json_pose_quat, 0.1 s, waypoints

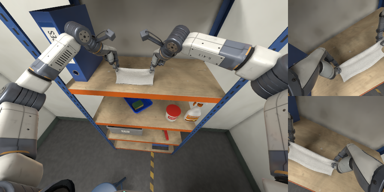R 567 4 1383, 3 30 -95, 100 0 3, 0, tips 16 36 125, 17 51 126, 6 45 63, -10 43 56, -22 42 51. L 572 190 1383, 0 -21 -98, -100 9 -2, 0, tips 16 -30 124, 18 -47 124, 6 -45 63, -10 -43 56, -22 -41 51. Camera 119 7 1666, 67 6 -74, 8 -100 0
{"right": {"position": [0.567, 0.004, 1.383], "rotation": [0.098, -0.698, -0.700, -0.119], "gripper": 0.000, "thumb": [0.016, 0.036, 0.125], "index": [0.017, 0.051, 0.126], "middle": [0.006, 0.045, 0.063], "ring": [-0.010, 0.043, 0.056], "little": [-0.022, 0.042, 0.051]}, "left": {"position": [0.572, 0.190, 1.383], "rotation": [0.071, 0.671, -0.733, 0.081], "gripper": 0.000, "thumb": [0.016, -0.030, 0.124], "index": [0.018, -0.047, 0.124], "middle": [0.006, -0.045, 0.063], "ring": [-0.010, -0.043, 0.056], "little": [-0.022, -0.041, 0.051]}}

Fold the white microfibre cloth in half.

{"right": {"position": [0.596, 0.008, 1.351], "rotation": [0.097, -0.698, -0.699, -0.121], "gripper": 0.001, "thumb": [0.019, 0.069, 0.109], "index": [0.023, 0.020, 0.108], "middle": [0.006, 0.044, 0.064], "ring": [-0.010, 0.042, 0.056], "little": [-0.021, 0.042, 0.051]}, "left": {"position": [0.602, 0.183, 1.352], "rotation": [0.069, 0.672, -0.733, 0.083], "thumb": [0.019, -0.064, 0.110], "index": [0.024, -0.016, 0.105], "ring": [-0.010, -0.044, 0.055], "little": [-0.021, -0.041, 0.052]}}
